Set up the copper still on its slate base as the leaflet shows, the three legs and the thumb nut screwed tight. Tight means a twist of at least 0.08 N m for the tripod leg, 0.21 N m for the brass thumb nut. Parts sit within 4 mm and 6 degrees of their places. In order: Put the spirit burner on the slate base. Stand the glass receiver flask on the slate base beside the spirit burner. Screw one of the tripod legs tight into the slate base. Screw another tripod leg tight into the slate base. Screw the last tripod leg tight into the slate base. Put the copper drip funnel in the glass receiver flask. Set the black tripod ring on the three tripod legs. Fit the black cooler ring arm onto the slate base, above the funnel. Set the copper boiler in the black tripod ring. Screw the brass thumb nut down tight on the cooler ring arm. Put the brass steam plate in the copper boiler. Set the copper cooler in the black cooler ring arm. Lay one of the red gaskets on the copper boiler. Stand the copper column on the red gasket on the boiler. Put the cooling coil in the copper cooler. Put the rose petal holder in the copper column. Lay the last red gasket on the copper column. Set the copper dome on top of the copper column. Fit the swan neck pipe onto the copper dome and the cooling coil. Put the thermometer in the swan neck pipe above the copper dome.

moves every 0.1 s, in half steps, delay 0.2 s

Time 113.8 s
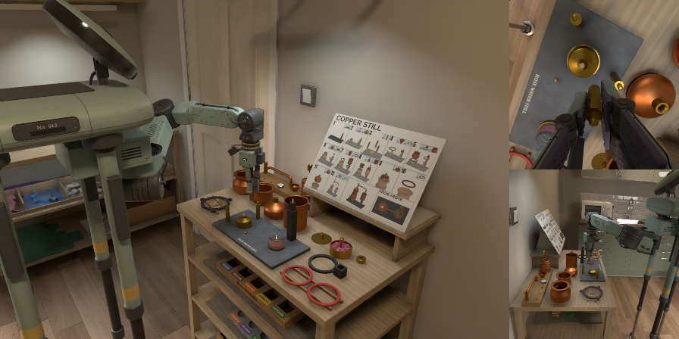C523 R498643541500600501535499594014e420587585

R491528459497476499500e521526509
R490542457
R491564463
R491576471
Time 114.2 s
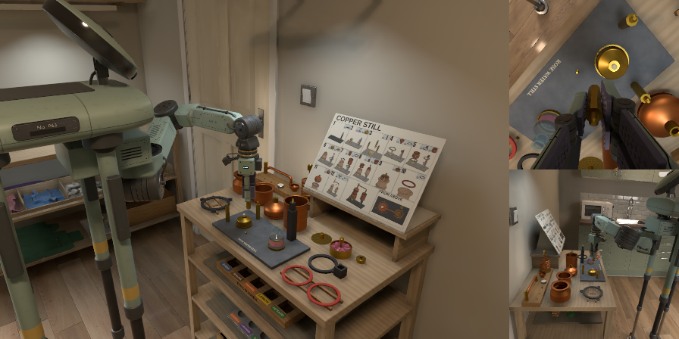C523 R496648532500600500511500599014e424590586

R496564484500500500500
R500540494
R499518498
hold
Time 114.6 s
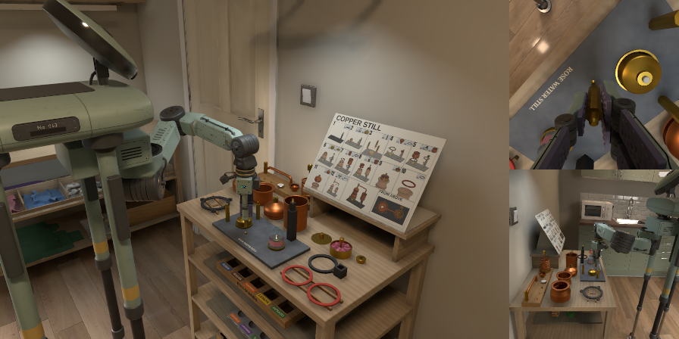C523 R495662527500600500511500599014e428595587

hold
hold
R500500500
R498502501
R497506499497500499500e496498500
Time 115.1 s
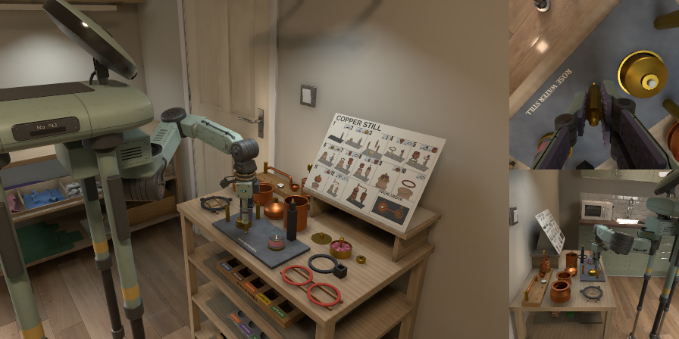C523 R495663527500600500512500599014e428595587

R497508499
R500510500
R500510500
R500508500
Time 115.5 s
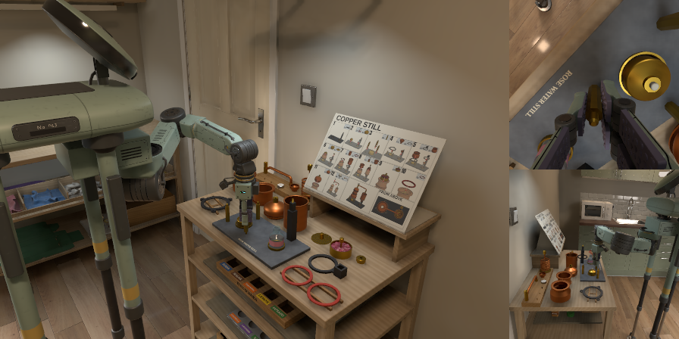C523 R494665526500600499512501599014e427596587

R500508500
R500508500
R500506500
R500496500
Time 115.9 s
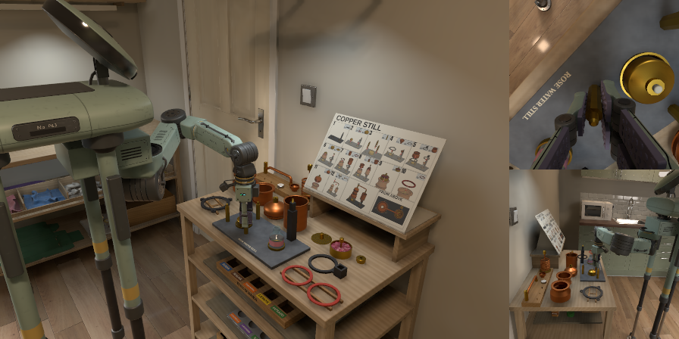C523 R495666526501600499512501599014e427596587

hold
hold
hold
hold
hold
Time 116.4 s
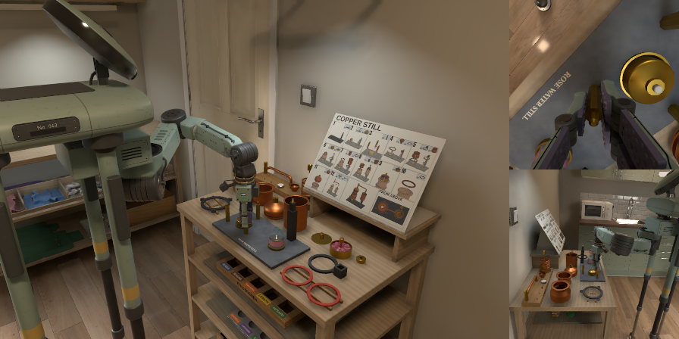C523 R495666526500600499512501599014e427596587

R500500500
hold
R500502500
hold
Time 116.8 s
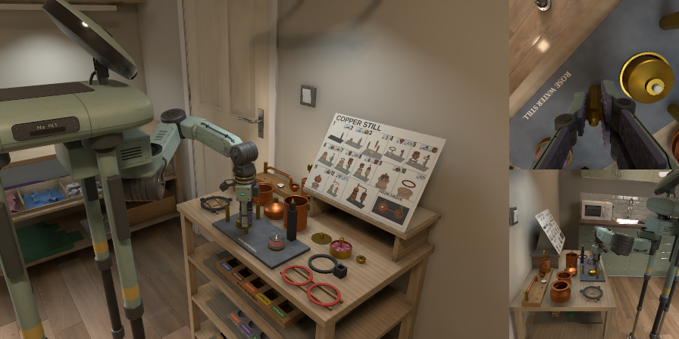C523 R495666526500600499512501599014e427596587

R500500500500500500504
R500496500500516500500
R500494500500540500500
R500496500500568500500
R500500500502592499500e506522504
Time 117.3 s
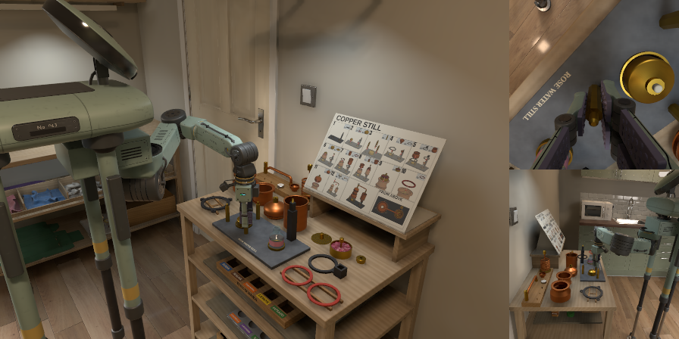C523 R495665526500600499525501597014e427598588

R500502500502606499500
R500500500502610499500e506526504
R500500500499608498500
R500500500499612498500e501526504
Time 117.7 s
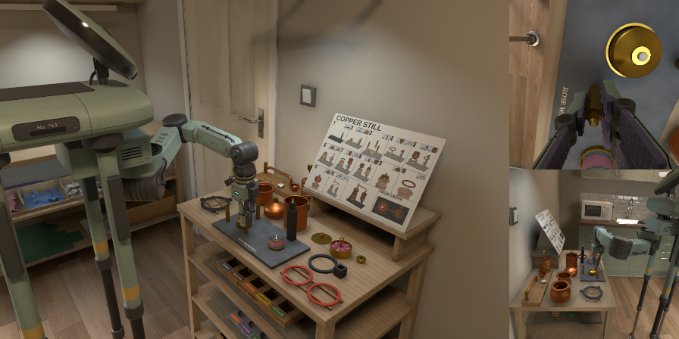C523 R495666526500600499583500556014e429603589

R500500500500610500500
R500500500500612500500
R499500498500612500500e505524502
R499500498499612498500
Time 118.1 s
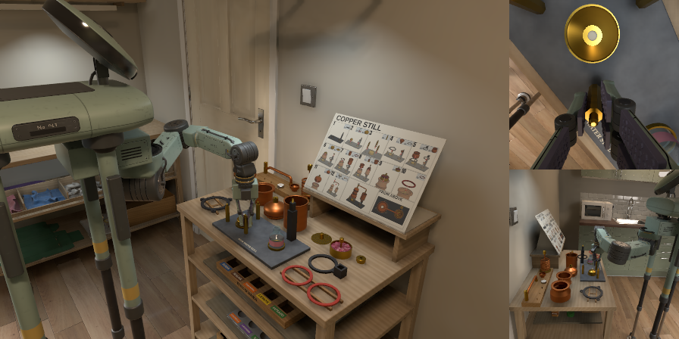C523 R495666527500600499599500489014e429610589

R499498498500610500500e503520503
R499498498500610500500
R499500498500610500500e504516500
R500500500500612500500
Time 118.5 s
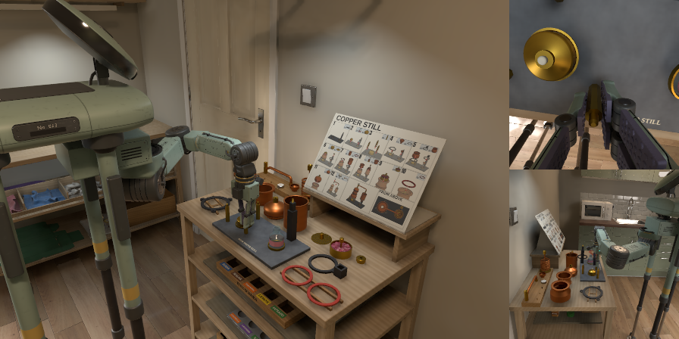C523 R495665527500600499560499420014e430614590

R500500500500612500500
R498500501500608500500e502520499
R499500498499594498500
R499500498500570500500
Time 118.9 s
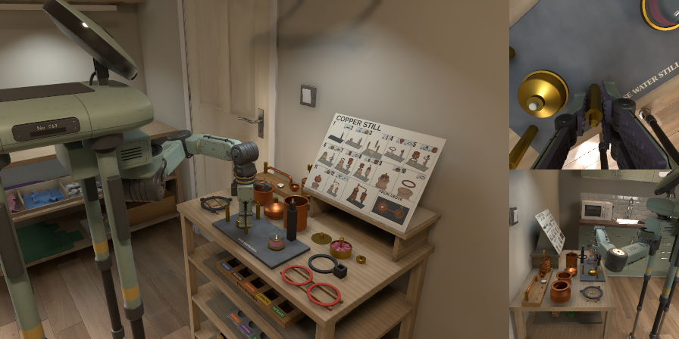C523 R495666526500600499483499401014e431619590

R500500500500544500500
hold
hold
R500500500500500500515
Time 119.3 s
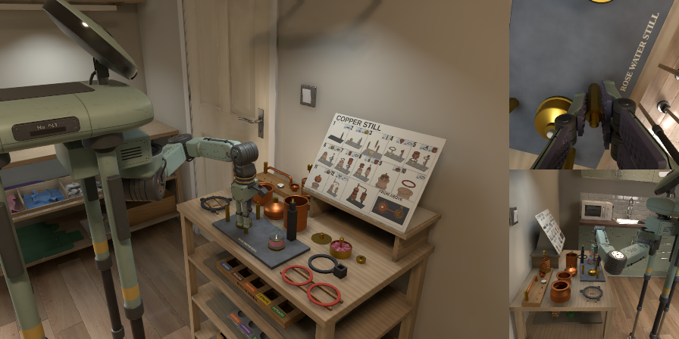C523 R495666526500600499442500419014e431621590

R500500500500500500509
hold
hold
hold
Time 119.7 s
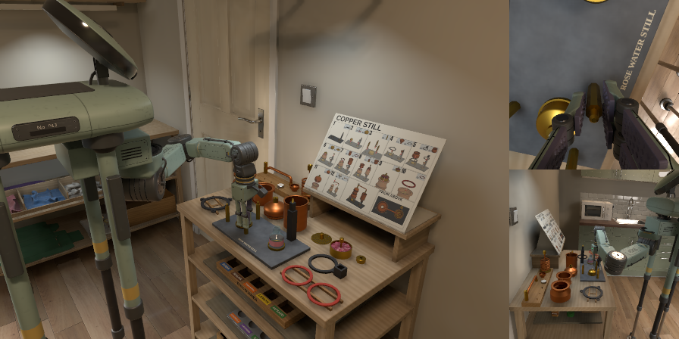C523 R495666526500600499442500419023e431621590

R500500500500484500500e498490501
R500500500500460500500
R500500500498428501500
R500500500499402503500e496482501
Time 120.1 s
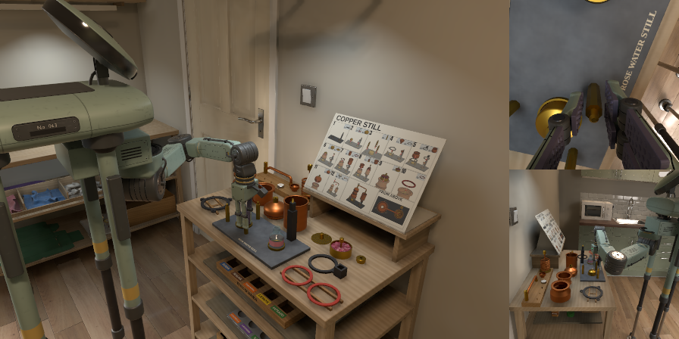C523 R495666526501600499453500412023e431619590

R500500500501388502500
R500500500500388500500
R499500498500386500500e494478502
R498500501499382503500
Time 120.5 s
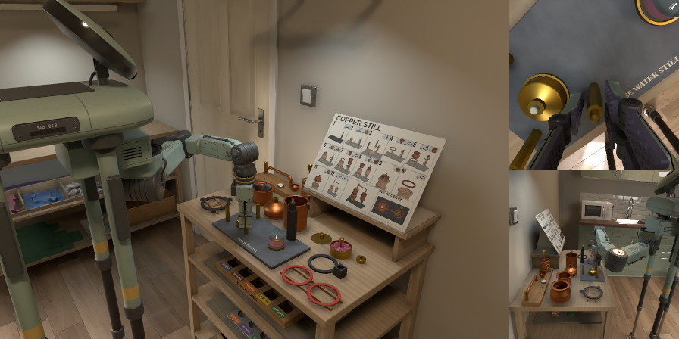C523 R495666526500600499517499401023e431616590

R500500500499384503500e496472500
R500500500500382500500
R500498500500386500500e495472498
R500500500500384500500
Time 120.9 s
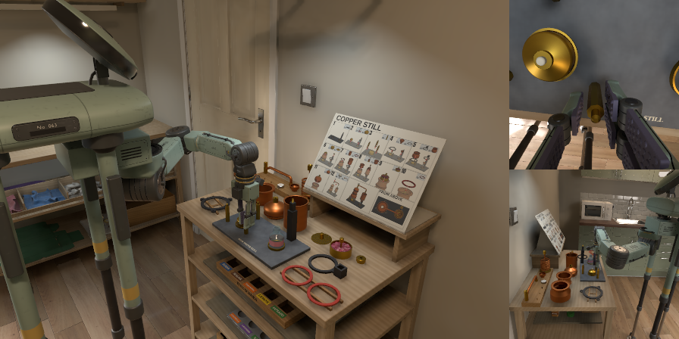C523 R495666526500600499585500447023e430611590

R500500500499384503500e495472498
R500500500499386503500
R501498502500386500500
R500500500500382500500e494470496
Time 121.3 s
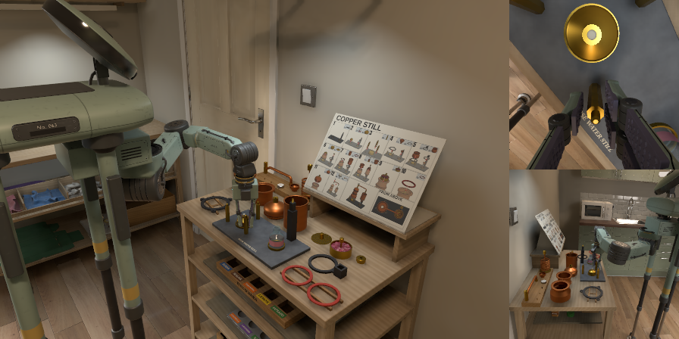C523 R495666526500600499593501538023e429605589

R500500500498386501500
R500500500499384503500e496466495
R500500500501384502500
R500500500500384500500e497462491
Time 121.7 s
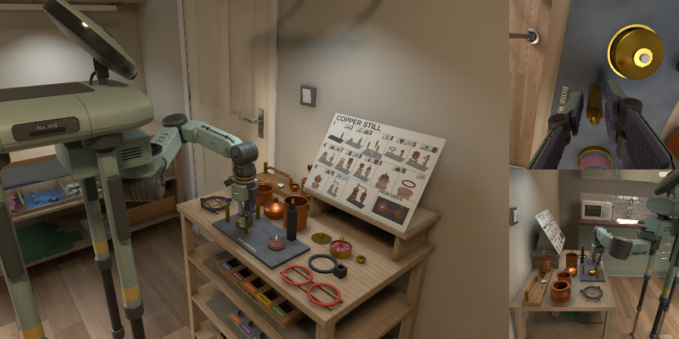C523 R495666526500600499532501595023e428599588

R500500500500386500500
R500500500498386501500e496464489
R500500500498386501500e498480494
R500498500500386500500e498502501
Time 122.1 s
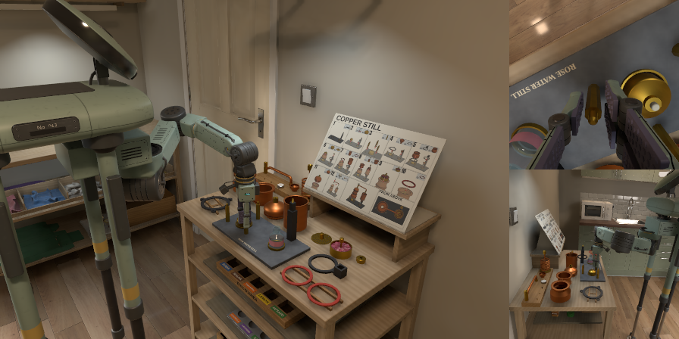C523 R495666526500600499459501591023e427591586

R500498500500386500500
R500500500499386503500e501508504
R500500500499400503500e501510504
R500500500500426500486
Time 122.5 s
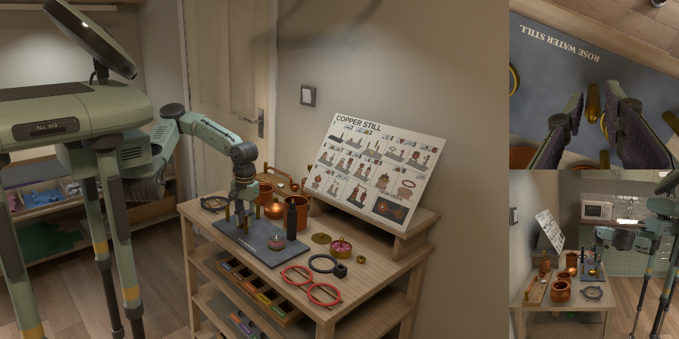C523 R494665527500600499402500521023e427591586

R500500500500456500500
R500500500500480500500
hold
hold
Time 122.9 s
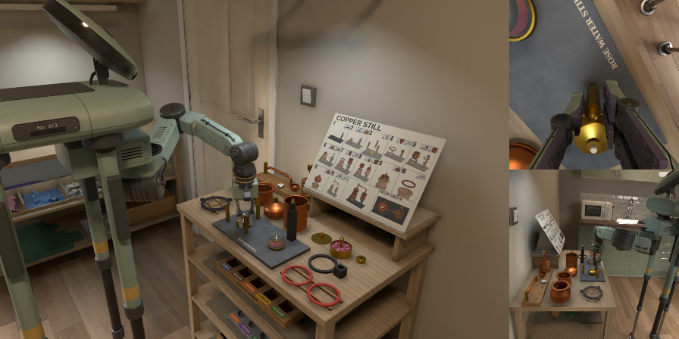C523 R495666526500600499401500484014e427590586

hold
R497500499500502500495
R497500499500518500500
R497500499500542500500
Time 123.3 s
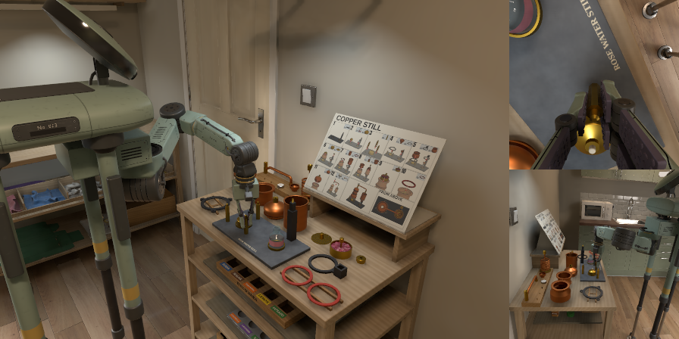C523 R495666526501600499401501483013e427590586

R497500499500572500500
R497500499500600500500e503530509
R497500499500616500500
R497500499500620500500e503530508
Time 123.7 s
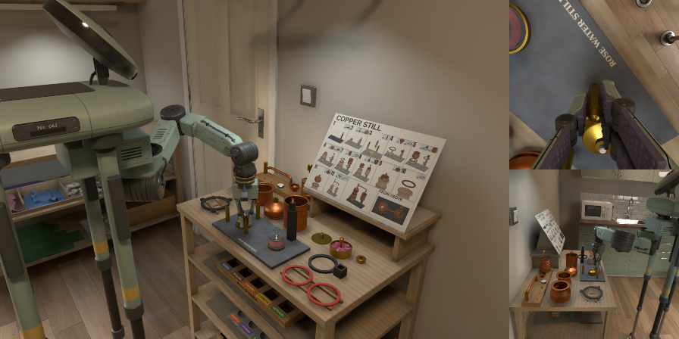C523 R495666526501600499405501530013e427595587

R498500501500618500500
R496500501502622499500
R496500501501620497500e502532506
R498500501500620500500
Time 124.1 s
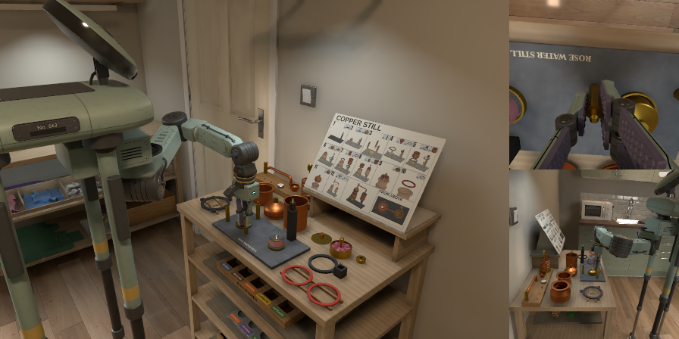C523 R495666526500600499460501592013e429602589

R498500501500618500500
R498500501500620500500e503526503
R498500501499620498500
R498500501499618498500
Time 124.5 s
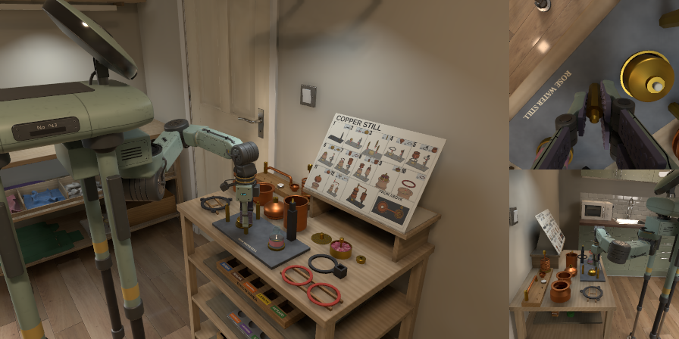C523 R495666526500600499543501590013e429608589

R498500501502616499500e503522503
R498500501502618499500
R498500501501616497500e503520501
R498500501499618498500
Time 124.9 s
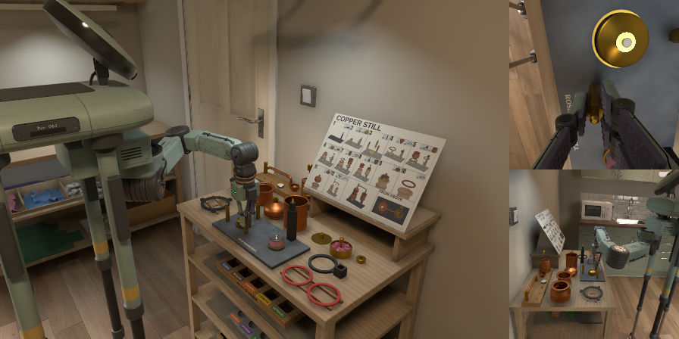C523 R495666526500600499593500536013e430614590

R498500501499618498500e503520501
R500500500499618498500
R500500500499616498500
R500500500499618498500e496486501
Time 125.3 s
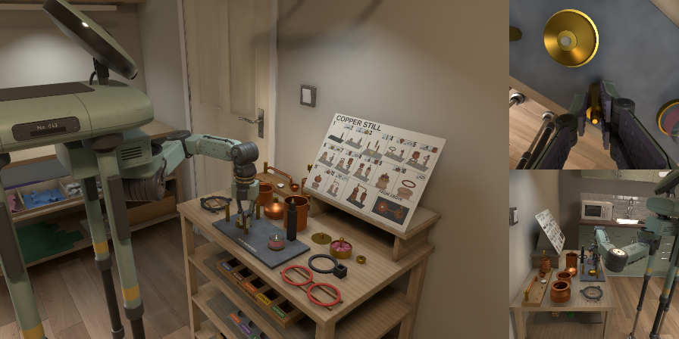C523 R495666526500600499589500454013e431618590

R497500499499616498500e492472501
R497500499499618498500
R497500499499620498500e502516499
R497500499499618498500
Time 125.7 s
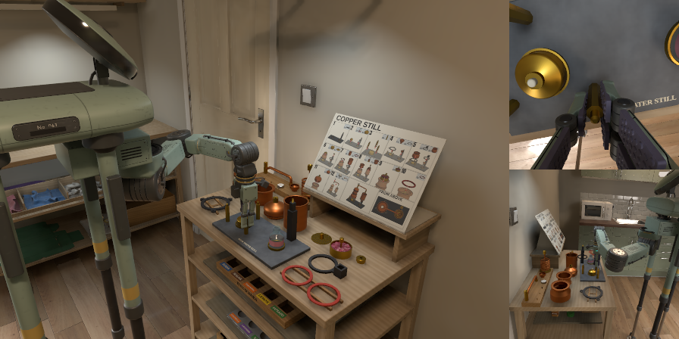C523 R495666527500600499524499403013e431617590

R497500499499598498500
R497500499500576500500e502512499
R497500499500546500500
R497500499500520500500
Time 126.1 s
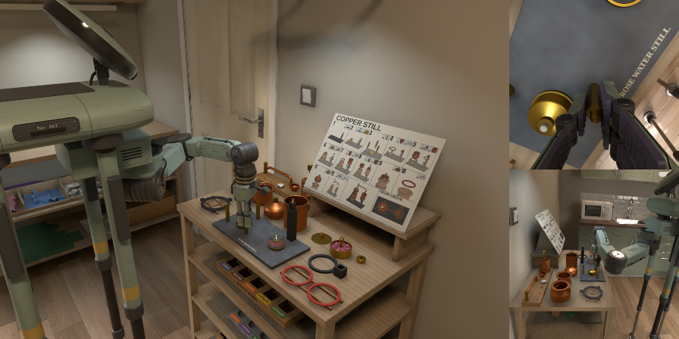C523 R495666527500600499445500417013e431621590

hold
hold
R500500500500500500500
hold
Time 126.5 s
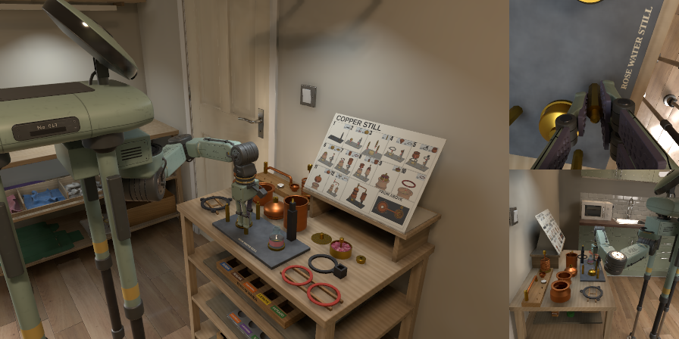C523 R495666527500600499437500422013e431621590

hold
hold
R500500500500500500514
R500500500500500500510
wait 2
R500498500500494500500
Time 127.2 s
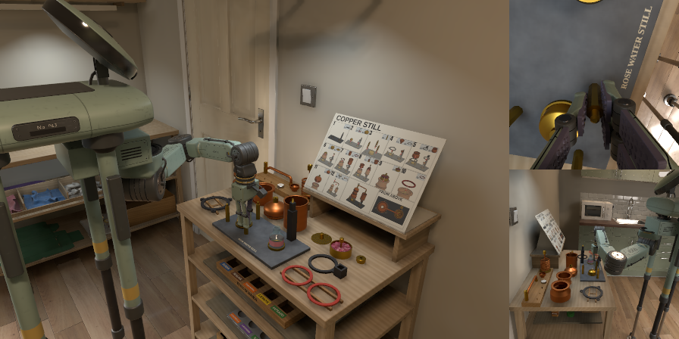C523 R495666527500600499437500422023e432621590

R498498501500474500500
R497500499500450500500
R497502499498422501500e496488500
R500502500499398503500
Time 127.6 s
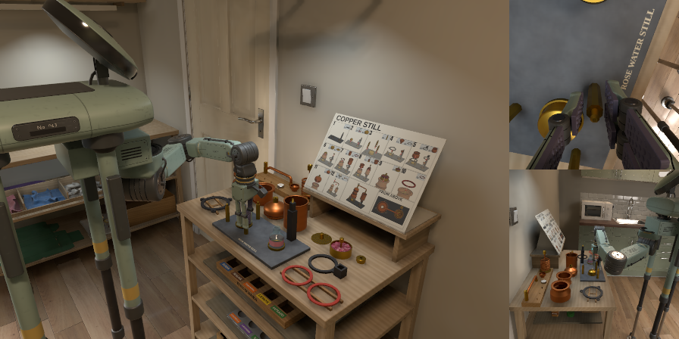C523 R495666527500600499447500415023e431621590

R501500502501388502500e498478501
R500498500500384500500
R500500500500384500500e494474500
R500500500499386503500
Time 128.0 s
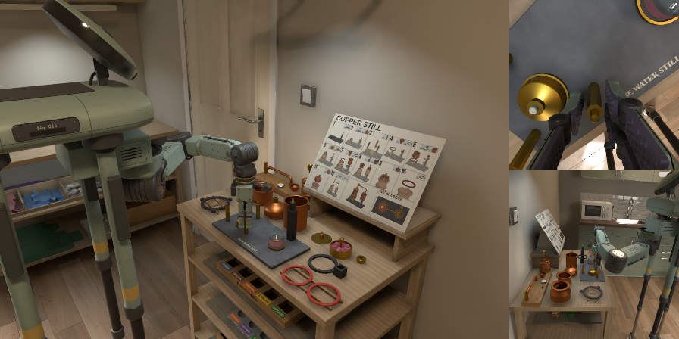C523 R495666527500600499518499402023e430616590

R500500500499384503500
R500500500500386500500e496476500
R500500500500382500500
R500500500500384500500e495472498
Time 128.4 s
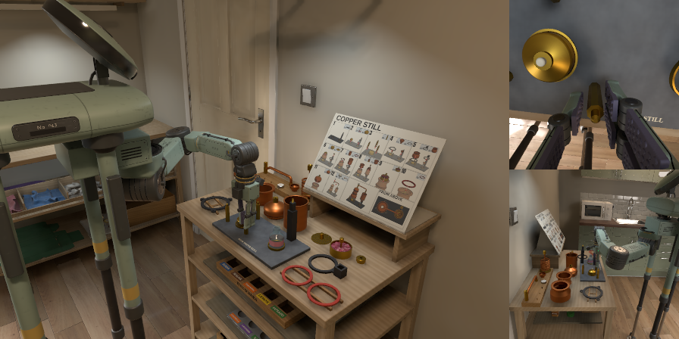C523 R495666527500600499590500457023e430612590

R500500500499382503500
R500500500499384503500e497470497
R500500500500384500500
R500500500500384500500e494470496
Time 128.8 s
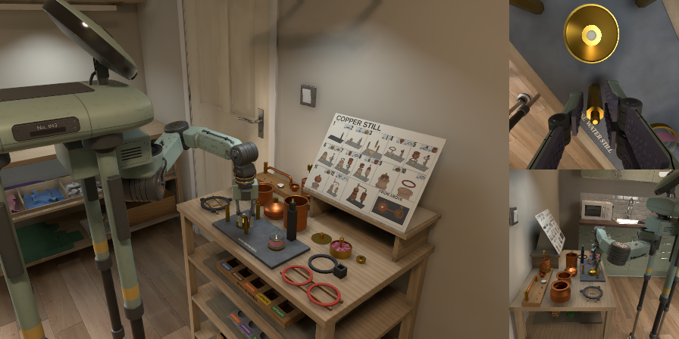C523 R495666526500600499592501540023e429606589

R500500500498382501500
R500498500499384503500e496468495
R500500500501384502500
R500500500501384502500e497464492
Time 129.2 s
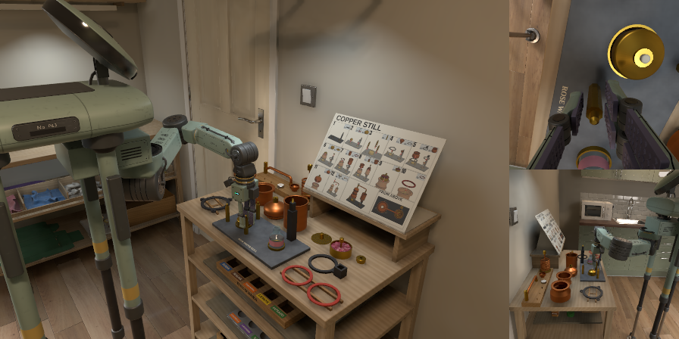C523 R495666526500600499541501591023e428600588

R500500500500386500500
R500498500500382500500e495464491
R500500500498384501500
R500500500498384501500e497486497
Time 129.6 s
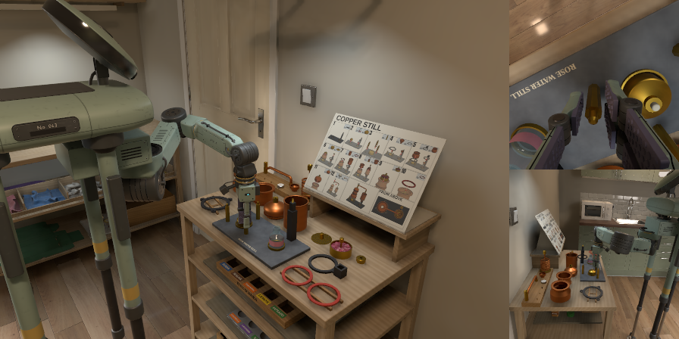C523 R495666526500600499459501591023e428592586

R500500500500384500500e498500501
R500500500500388500500
R500500500500410500500
R500500500498432501486e499492498
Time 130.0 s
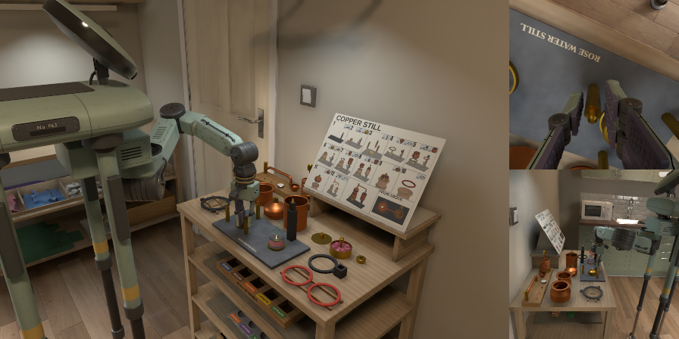C523 R495666526500600499405501530023e427590586

R500500500498464501500
R500500500500488500500
hold
hold
